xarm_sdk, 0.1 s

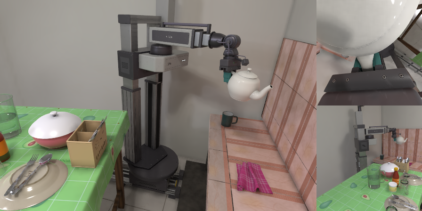R 519 -16 459, 13 -5 -99, -35 -94 0, 17. Base. Camera 842 -970 729, -58 70 -41, 76 65 3
arm.set_servo_cartesian([519.3, -16.4, 458.9, -179.8, -7.9, -20.7])
arm.set_gripper_position(155)
base.move(0.0, 0.0, 0.0)

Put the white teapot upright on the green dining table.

arm.set_servo_cartesian([518.9, -16.3, 459.8, -179.6, -9.9, -20.7])
arm.set_gripper_position(1)
base.move(-6.0, -3.6, -7.0)
